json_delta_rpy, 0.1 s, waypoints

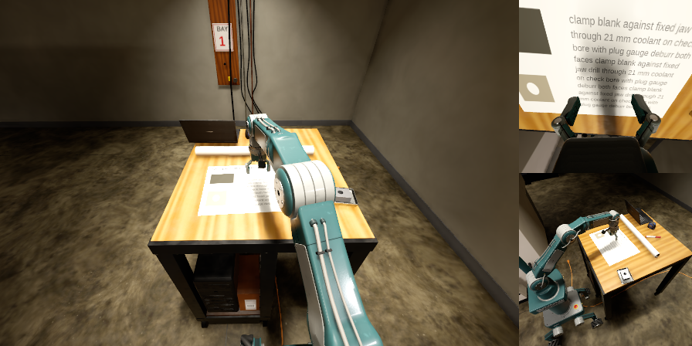R 648 145 83, -1 0 -100, 17 -99 0, 70. Base. Head -1 39. Camera 28 154 579, 78 -2 -63, -2 -100 0

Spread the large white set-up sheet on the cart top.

{"arm": {"position": {"x": 5.5, "y": 26.4, "z": -1.2}, "rotation": {"roll": 0.0, "pitch": 0.0, "yaw": -6.0}}, "base": {"forward": 0.1, "left": -0.4, "turn_left": 0.0}, "head": {"pan": -0.2, "tilt": 0.0}}
